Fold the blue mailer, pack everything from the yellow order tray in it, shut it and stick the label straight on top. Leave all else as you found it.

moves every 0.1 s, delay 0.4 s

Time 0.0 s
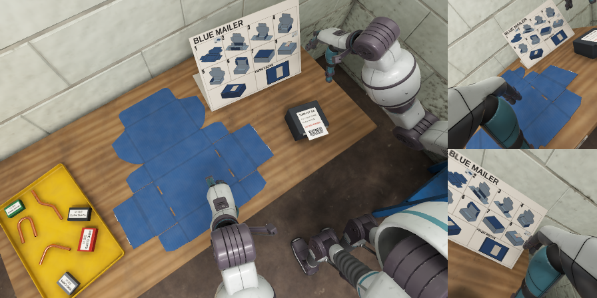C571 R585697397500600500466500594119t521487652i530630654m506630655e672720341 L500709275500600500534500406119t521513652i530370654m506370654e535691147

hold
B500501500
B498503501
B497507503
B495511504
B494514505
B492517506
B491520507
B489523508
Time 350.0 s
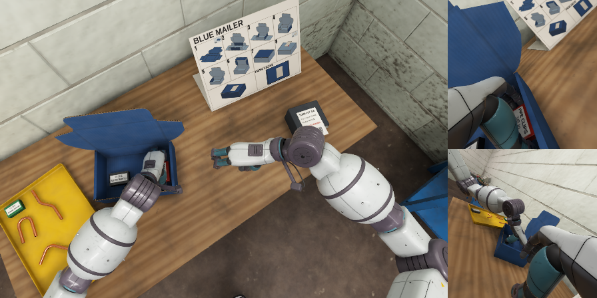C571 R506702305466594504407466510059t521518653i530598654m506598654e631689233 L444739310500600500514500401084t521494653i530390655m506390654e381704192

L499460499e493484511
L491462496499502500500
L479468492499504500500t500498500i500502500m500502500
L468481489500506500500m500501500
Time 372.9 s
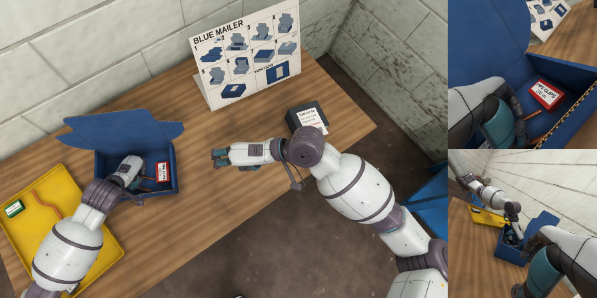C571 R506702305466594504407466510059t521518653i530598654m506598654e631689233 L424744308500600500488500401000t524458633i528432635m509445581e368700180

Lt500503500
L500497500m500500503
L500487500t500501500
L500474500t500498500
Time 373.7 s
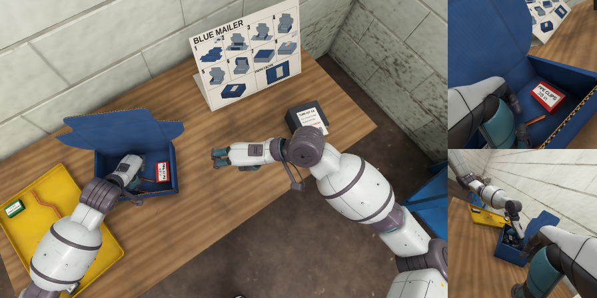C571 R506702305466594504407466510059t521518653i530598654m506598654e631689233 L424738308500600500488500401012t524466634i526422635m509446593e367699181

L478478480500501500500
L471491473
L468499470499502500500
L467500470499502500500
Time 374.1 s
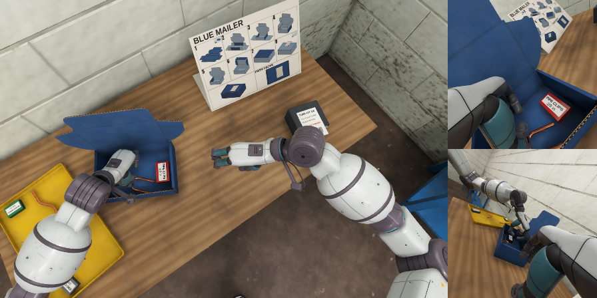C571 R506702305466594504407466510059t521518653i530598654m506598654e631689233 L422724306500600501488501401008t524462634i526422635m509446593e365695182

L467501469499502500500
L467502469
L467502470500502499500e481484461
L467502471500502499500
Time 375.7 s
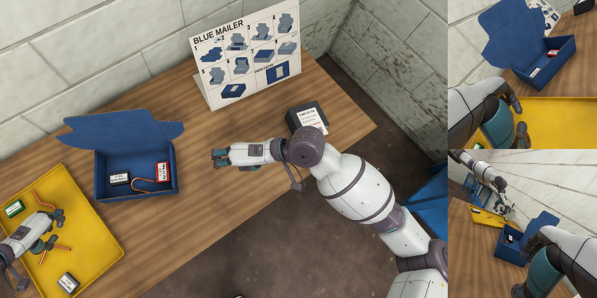C571 R506702305466594504407465510059t521518653i530598654m506598654e631689233 L367722257500600500478500402008t524462634i526422635m509446593e337668122

L494520494
hold
hold
hold
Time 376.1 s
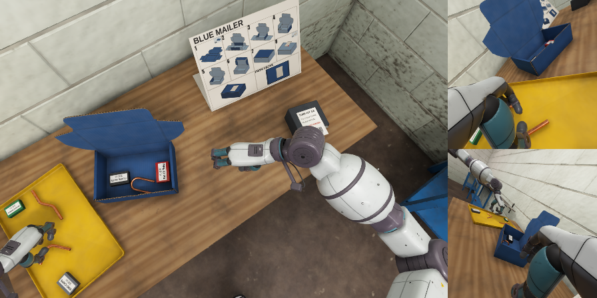C571 R506702305466594504407466510059t521518653i530598654m506598654e631689233 L358732248500600500478500403008t524462634i526422635m509446593e337662112

L500509500
L499518500
L499519500
L499514500
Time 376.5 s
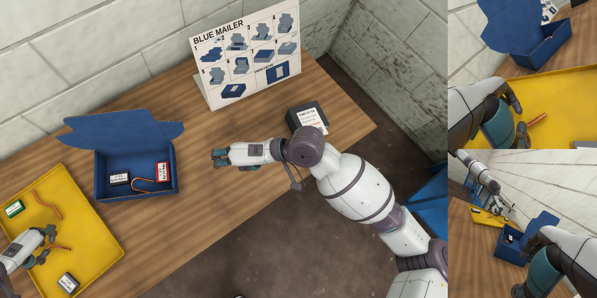C571 R506701305466594504407466510059t521518653i530598654m506598654e631689233 L357735247500600501478500402008t524462634i526422635m509446593e337662111

L500510499500501500500
L501507499
L501504500500500500500
L501504500
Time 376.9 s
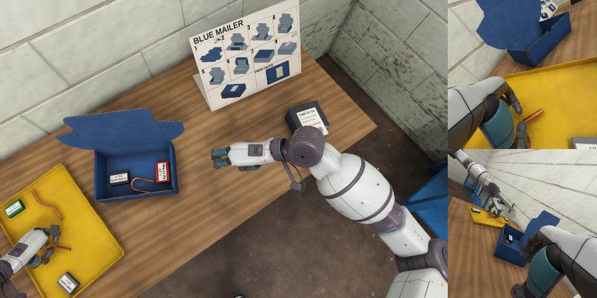C571 R506702305466594504407466510059t521518653i530598654m506598654e632689233 L357741247500600500478500402008t524462634i526422635m509446593e338665112

hold
L500501500
Li500499501
hold
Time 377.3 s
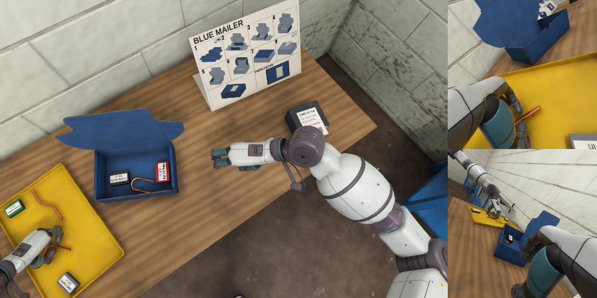C571 R506702305466594504407466510059t521518653i530598654m506598654e631689233 L357744247500600500477500403008t524462634i526422635m509446593e338666112

Li500501501
Lt500496500i500504501
Lt500495500
Li500505500
Lt500497499i501505500
Lt500497499i501505500
Lt500497500i500504501
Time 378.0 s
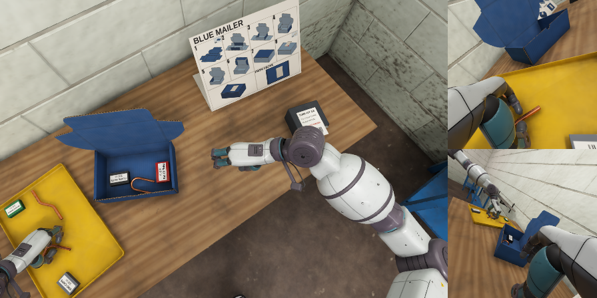C571 R506702305466594504407466510059t521518653i530598654m506598654e632689233 L357744247500600500477500403003t524459634i527425635m509446593e338666112

Lt500497500i500499500
Lt500500499i500500499m500500499
Lt500499498i500502498m500500496
Li500503499
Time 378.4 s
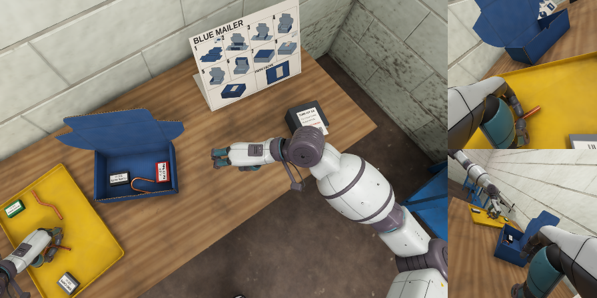C571 R506702305466594504407466510059t521518653i530598654m506598654e631689233 L357744247500600500477500403000t524456633i528430635m509446593e338666112

Lt500498499m500500496
Lm500500496
L500499500m500500496
L499497500m500500496
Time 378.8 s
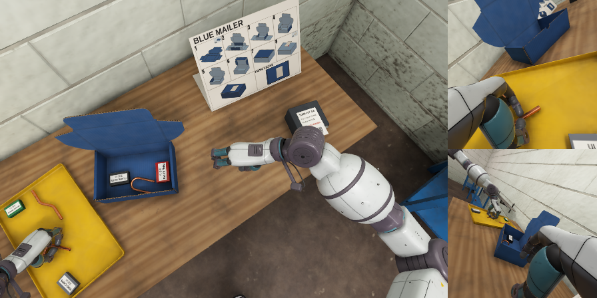C571 R506702305466594504407466510059t521518653i530598654m506598654e631689233 L357744247500600500477500403000t524455632i527430634m509445590e338666112

L499494500t501498500m500500496
L500492500i501503499m500500496
L500491500
L500490500t500498499
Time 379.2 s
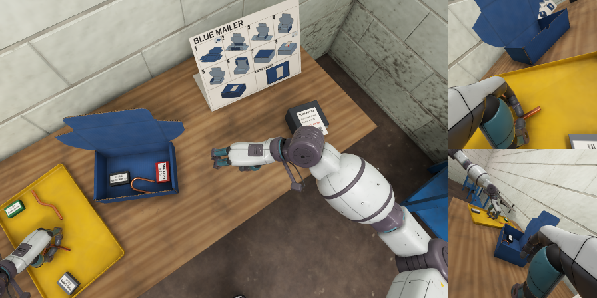C571 R506702305466594504407466510059t521518653i530598654m506598654e631689233 L357744247500600500477500403000t524455632i527431635m509445586e338666112

L500490500t500497499i500503499m500499499
L500490500
L500490500
L500493500
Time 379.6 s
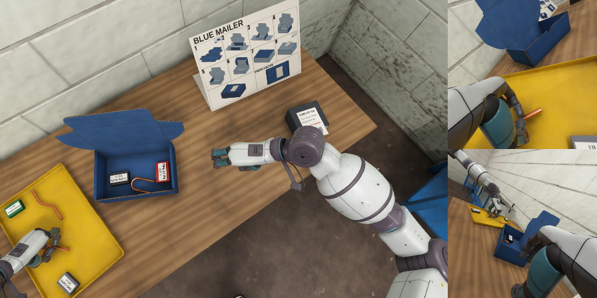C571 R506702305466594504407466510059t521518653i530598654m506598654e631689233 L357741247500600500477500403000t525455633i528431635m509445581e338665111

hold
hold
hold
L501492502
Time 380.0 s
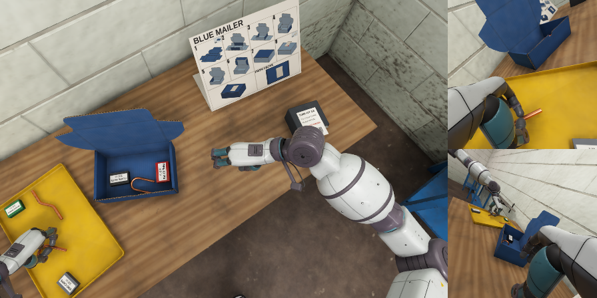C571 R506702305466594504407466510059t521518653i530598654m506598654e631689233 L357736247500600500477500403000t524455633i527431635m509444580e337663111

L503483504
L510477509500503500500
L516477515500507501500
L518477519501509501500
L517477520501509501500e499505521
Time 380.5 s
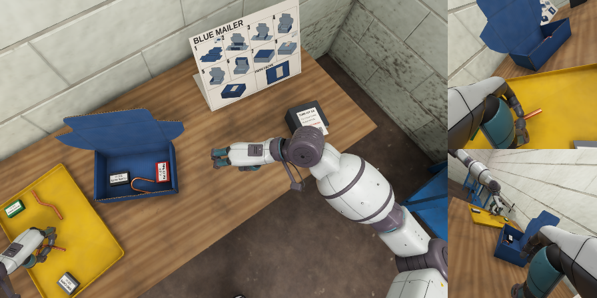C571 R506702305466594504407466510059t521518653i530598654m506598654e631689233 L357734248500600501477500403000t524455633i527431635m509444580e337663111

L519482521501509501500
L522488523501511501500
L524496525501512500500
L524497527501512501500
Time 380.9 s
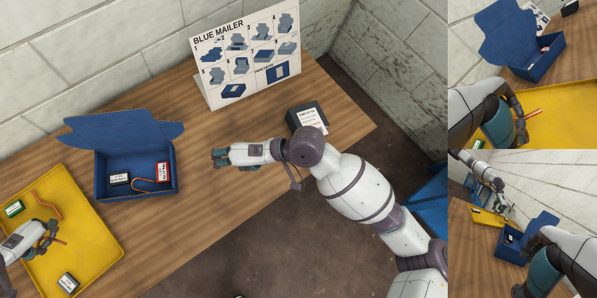C571 R506702305466594504407466510059t521518653i530598654m506598654e631689233 L365723255498600502466501406000t524455633i527431635m509444580e337665119

L525499526501512501500
L525499526502512501500
L526500526502512501500
L526500526502512501500
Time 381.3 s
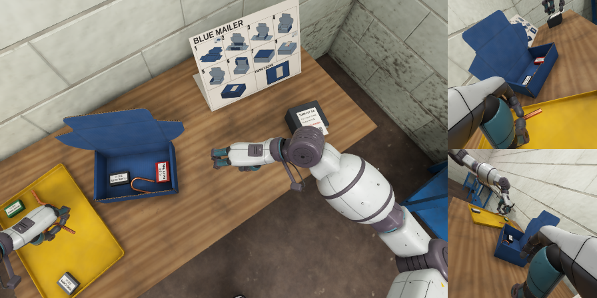C571 R506702305466594504407466510059t521518653i530598654m506598654e631689233 L373719264498600503452502412000t524455633i527431635m509444580e338670128

L526500526502512501500
L526500526501512501500e510507535
L525500526501512502500
L525500526502512502500
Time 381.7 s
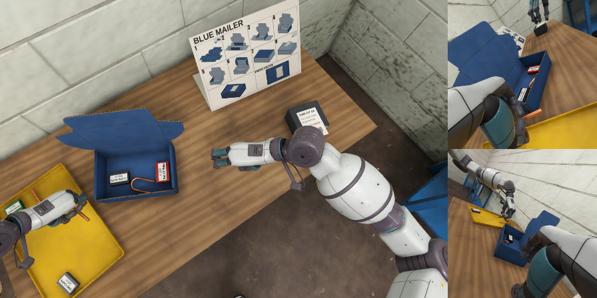C571 R506702305466594504407466510059t521518653i530598654m506598654e631689233 L386719277497600507435503424000t524455633i527431635m509444580e342678147

L525501526502512501500
L525500526502512501500
L525500526502512501500
L525500525501512501500
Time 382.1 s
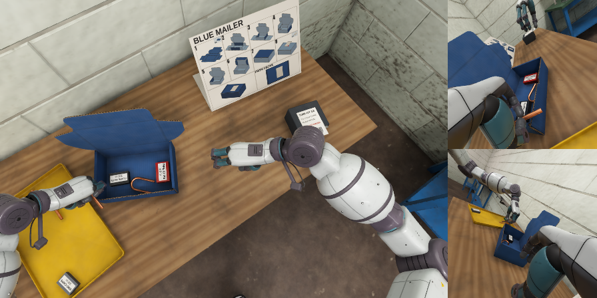C571 R506702305466594504407466510059t521518653i530598654m506598654e631689233 L397719288496599509422503437000t524455633i527431635m509444580e347681163

L524500525501512501500
L524500526502511502500
L524500526502511502500e518496535
L524500526501512501500
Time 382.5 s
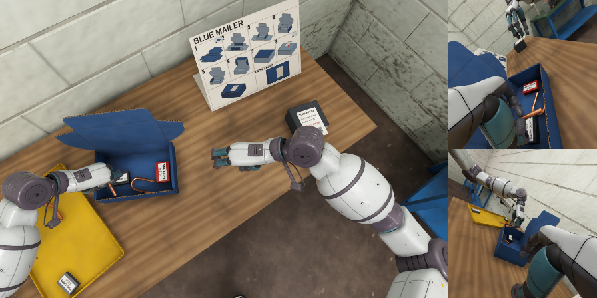C571 R506702305466594504407466510059t521518653i530598654m506598654e631689233 L406720298497599512413503450000t524455633i527431635m509444580e353683174

L523502525501510501500
L522507524501507501500
L520513521501504501500
L517518517
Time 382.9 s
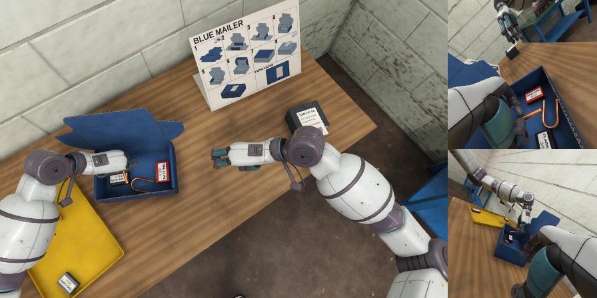C571 R506702305466594504407466510059t521518653i530598654m506598654e631689233 L417720310497599514406502466000t524455633i527431635m509444580e361683189

L510523510
L503527503
L500529500
L500527500e503509497
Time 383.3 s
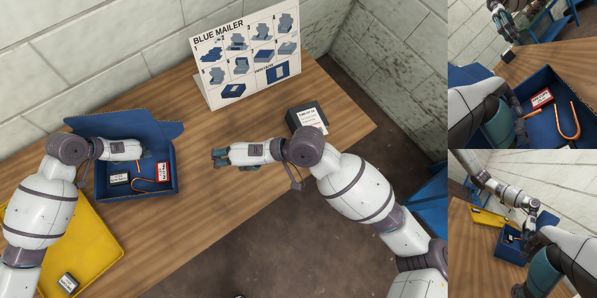C571 R506702305466594504407466510059t521518653i530598654m506598654e631689233 L426724319498599515403502476000t524455633i527431635m509444580e370683202

L500522500
L500517499
L500512499
L499510500
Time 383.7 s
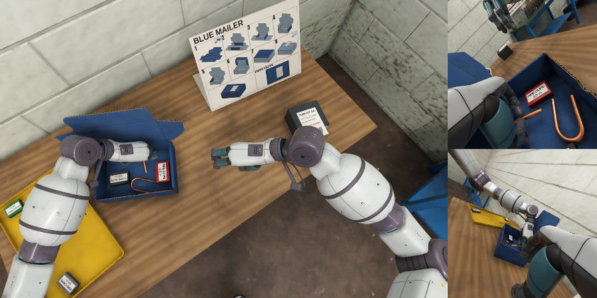C571 R506702305466594504407466510059t521518653i530598654m506598654e631689233 L428737321498599516403502476000t524455633i527431635m509444580e375688203

Li501504498
hold
L500500500
hold
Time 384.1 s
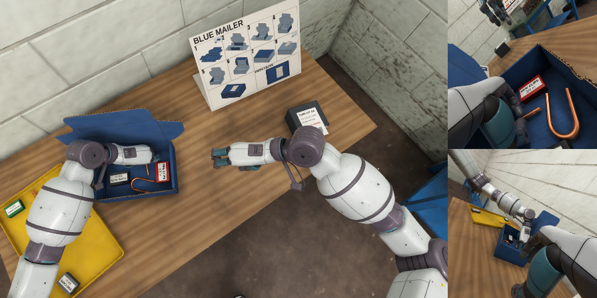C571 R506701305466594504407466510059t521518653i530598654m506598654e631689233 L428742321498599516403502476000t524455633i527431635m509444580e376690202

Lt500498500i500503498
Lt500499500i500501499
Lt500501500i500499500
hold
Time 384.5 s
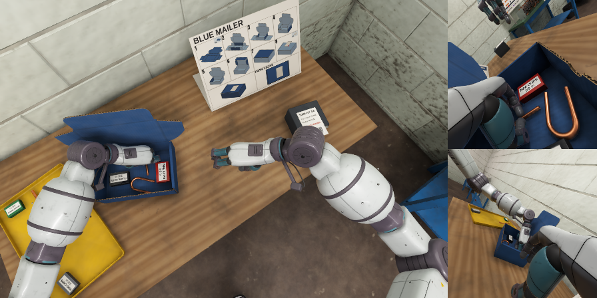C571 R506702305466594504407466510059t521518653i530598654m506598654e631689233 L428743321498599516403501475000t524455633i528431636m509444580e376690202

Lt500501500i500499500
Lt500502500i500498500
Lt500504500i499496500m500500501
Lt500507500i499492500m500501506
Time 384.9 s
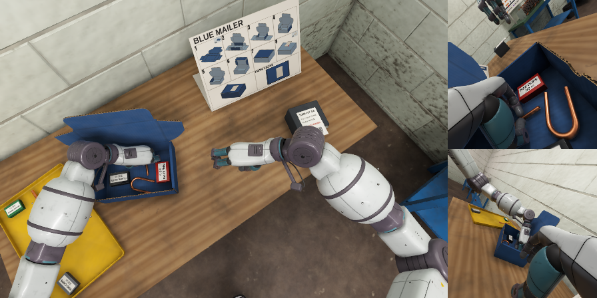C571 R506702305466594504407466510059t521518653i530598654m506598654e631689233 L428743321497599516403501475000t524455633i527430636m509444580e376690202

Lt500505500m500501509
Lt500502500m500501509
Li500499500m500500506
Lm500500504
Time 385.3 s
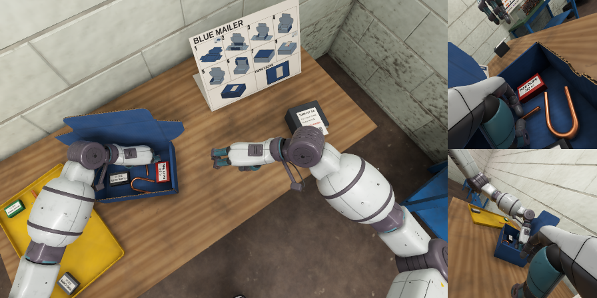C571 R506702305466594504407466510059t521518653i530598654m506598654e631689233 L428743321498599516403501475003t524459633i527426636m509445582e376690202

L499496500
L500485500
L500473500
L500463499
